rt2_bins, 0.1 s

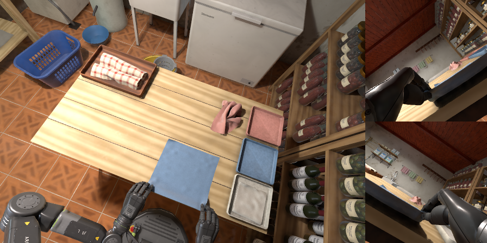R 381 -110 50, 80 13 -59, 59 3 81, 0, tips 13 40 126, 22 50 126, 3 49 126, -13 47 121, -28 49 109. L 378 134 50, 79 -13 -60, -60 6 -80, 0, tips 15 -39 126, 21 -50 126, 4 -47 126, -13 -47 122, -28 -49 110. Base. Camera 378 65 858, 39 5 -92, 34 -93 9

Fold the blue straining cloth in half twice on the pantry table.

0 132 128 133 128 139 128 255 128 128 128 128 128 128 128 128 128 128 128 128 128 128 128 133 127 132 128 139 130 255 128 128 128 128 128 128 128 128 128 128 128 128 128 128 128 128 128 128
